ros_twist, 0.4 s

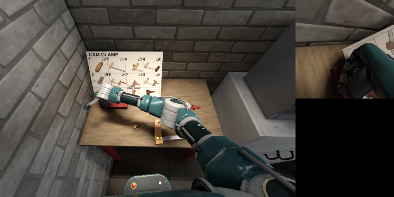R 554 232 27, -1 0 -100, 77 64 -1, 2, tips 18 32 106, 19 56 108, 6 43 74, -10 40 66, -21 39 60. Base. Head -5 55. Camera 126 -6 675, 57 -5 -82, -8 -100 0

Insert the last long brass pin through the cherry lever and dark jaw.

twist: {linear: {x: 0.002, y: -0.001, z: 0.042}, angular: {x: 0.00, y: 0.00, z: 0.00}}
gripper: {position: 0.000}
thumb: {thumb_x: 0.000, thumb_y: 0.000, thumb_z: 0.000}
index: {index_x: 0.002, index_y: -0.004, index_z: -0.002}
middle: {middle_x: 0.000, middle_y: 0.001, middle_z: -0.013}
ring: {ring_x: 0.000, ring_y: 0.000, ring_z: -0.009}
little: {little_x: 0.002, little_y: 0.000, little_z: -0.010}
cmd_vel: {linear: {x: 0.000, y: 0.000}, angular: {z: 0.000}}
head: {pan: 0.00, tilt: 0.00}
